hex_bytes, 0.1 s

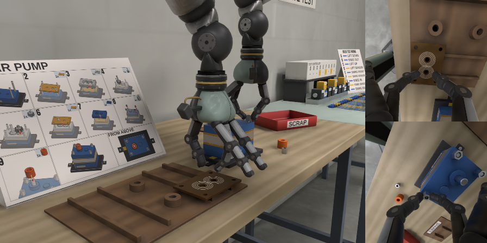R 180 172 882, -1 100 0, -100 -1 7, 10, tips 0 -14 146, 23 104 128, 0 13 145, -23 103 128. L 54 221 629, -1 100 0, -74 0 67, 23, tips 0 21 145, 23 -103 129, 0 -20 146, -23 -103 129. Base. Camera 287, 0 21 98, 100 1 0

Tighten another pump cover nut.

800800800800800800FFF80080C7F4800800800800800800800800800800800800800800800D0F800800800800800800800800800800800800800800800
